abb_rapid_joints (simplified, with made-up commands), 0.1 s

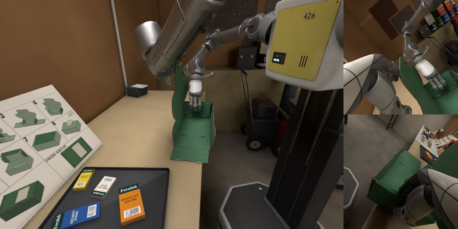R joints 15 85 -47 122 -88 34 139, 369 -278 899, 0 -1 -100, 37 93 -1, 20, tips 16 37 133, 25 72 135, 7 73 134, -11 71 130. L joints 102 36 -114 94 19 37 65, 528 -138 1114, -15 -39 -91, 31 85 -42, 67, tips 12 -9 134, 25 -92 136, 7 -93 135, -12 -94 131. Torso joints 786. Camera 636 527 1263, -14 -89 -43, -98 17 -4
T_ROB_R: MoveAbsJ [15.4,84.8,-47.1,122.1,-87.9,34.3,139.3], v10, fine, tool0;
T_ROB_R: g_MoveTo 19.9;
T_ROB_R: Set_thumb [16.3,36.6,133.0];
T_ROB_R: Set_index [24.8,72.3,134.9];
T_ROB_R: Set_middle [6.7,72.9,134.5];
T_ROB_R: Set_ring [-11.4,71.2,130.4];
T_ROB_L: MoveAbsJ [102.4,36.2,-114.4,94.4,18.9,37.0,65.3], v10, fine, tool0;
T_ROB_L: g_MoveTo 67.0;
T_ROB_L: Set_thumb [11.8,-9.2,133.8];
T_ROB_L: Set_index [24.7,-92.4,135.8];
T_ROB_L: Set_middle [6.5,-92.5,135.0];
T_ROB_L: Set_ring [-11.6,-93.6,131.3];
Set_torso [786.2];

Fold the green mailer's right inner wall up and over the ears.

T_ROB_R: MoveAbsJ [17.0,83.6,-48.1,121.7,-90.7,36.4,142.2], v80, fine, tool0;
T_ROB_R: g_MoveTo 4.9;
T_ROB_R: Set_thumb [14.4,68.8,118.0];
T_ROB_R: Set_index [22.8,53.2,128.3];
T_ROB_R: Set_middle [6.1,61.6,130.7];
T_ROB_R: Set_ring [-11.4,68.0,129.5];
T_ROB_L: MoveAbsJ [102.4,36.2,-114.4,94.1,18.9,37.2,65.4], v20, fine, tool0;
T_ROB_L: g_MoveTo 67.1;
T_ROB_L: Set_thumb [12.2,-9.3,133.9];
T_ROB_L: Set_middle [6.6,-92.5,135.8];
T_ROB_L: Set_ring [-11.6,-93.8,131.3];
